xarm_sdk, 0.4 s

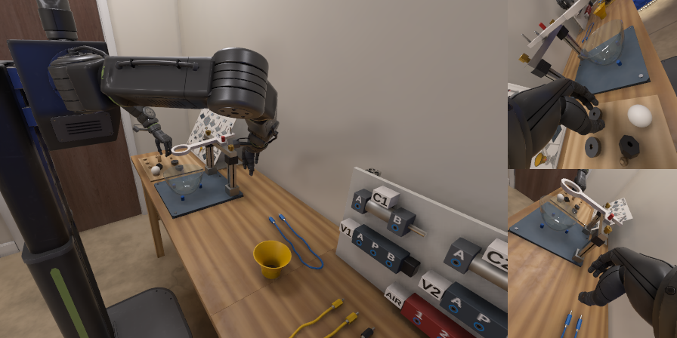R 474 -165 215, 0 0 -100, 27 96 0, 38, tips 12 14 105, 18 65 106, 4 64 106, -11 66 103, -23 67 92. L 336 401 101, 0 -1 -100, -51 86 -1, 26, tips 13 -20 105, 20 -59 106, 5 -58 105, -8 -34 55, -18 -32 50. Base. Camera 59 -813 590, 50 75 -44, 83 -55 2
right.set_servo_cartesian([474.4, -165.3, 214.8, -180.0, 0.1, 164.1])
right.set_gripper_position(400)
right.move_thumb(12.4, 13.9, 104.8)
right.move_index(17.9, 64.6, 105.9)
right.move_middle(3.9, 64.3, 105.7)
right.move_ring(-10.6, 65.6, 102.6)
right.move_little(-22.9, 66.6, 91.8)
left.set_servo_cartesian([335.7, 400.6, 100.7, -179.5, -0.5, -149.3])
left.set_gripper_position(278)
left.move_thumb(12.5, -19.5, 104.8)
left.move_index(19.7, -58.6, 105.8)
left.move_middle(5.4, -58.3, 105.2)
left.move_ring(-8.1, -34.0, 55.4)
left.move_little(-18.0, -32.5, 50.2)
base.move(0.0, 0.0, 0.0)

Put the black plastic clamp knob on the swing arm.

right.set_servo_cartesian([474.6, -165.1, 214.7, -179.9, 0.1, 164.1])
right.set_gripper_position(405)
right.move_thumb(12.4, 13.2, 104.7)
right.move_middle(3.9, 64.4, 105.7)
right.move_ring(-10.6, 65.7, 102.6)
right.move_little(-23.0, 67.2, 91.8)
left.set_servo_cartesian([310.2, 445.5, 57.0, -180.0, 0.1, -143.0])
left.set_gripper_position(280)
left.move_thumb(12.7, -19.4, 104.8)
left.move_index(19.7, -59.2, 105.8)
left.move_middle(5.3, -58.7, 105.2)
left.move_ring(-8.2, -34.0, 55.5)
left.move_little(-17.7, -32.9, 49.8)
base.move(0.1, 0.1, 0.0)
